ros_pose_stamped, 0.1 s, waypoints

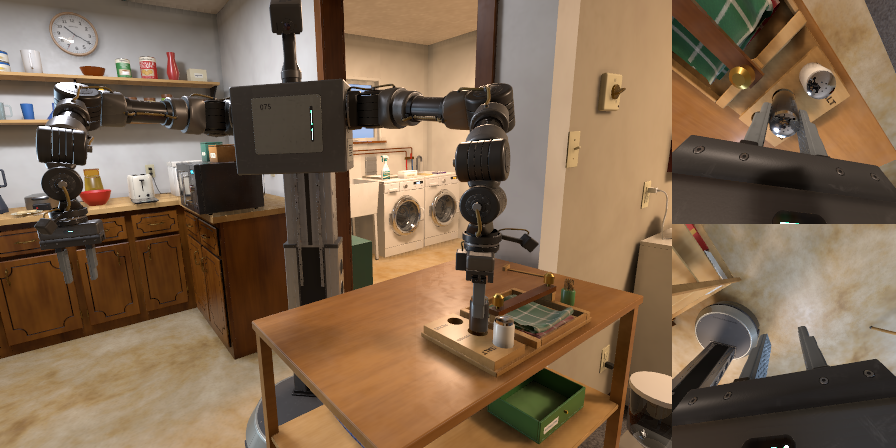R 569 -373 1005, 0 0 -100, 50 -86 0, 38. L 532 488 944, 0 0 -100, 98 -22 0, 35. Base. Camera 1255 338 1273, -96 -17 -21, -17 99 -4
right_pose: {position: {x: 0.5689, y: -0.3725, z: 1.0053}, orientation: {x: -0.965, y: -0.260, z: 0.000, w: 0.001}}
right_gripper: {position: 0.0379}
left_pose: {position: {x: 0.5324, y: 0.4883, z: 0.9437}, orientation: {x: 0.780, y: 0.626, z: -0.001, w: 0.000}}
left_gripper: {position: 0.0346}
base: {forward: 0.0000, left: 0.0000, turn_left: 0.000}

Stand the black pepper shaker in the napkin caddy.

right_pose: {position: {x: 0.5695, y: -0.3728, z: 1.0058}, orientation: {x: -0.966, y: -0.257, z: -0.001, w: 0.003}}
left_pose: {position: {x: 0.5311, y: 0.4874, z: 0.9255}, orientation: {x: 0.780, y: 0.626, z: -0.001, w: 0.000}}
left_gripper: {position: 0.0008}
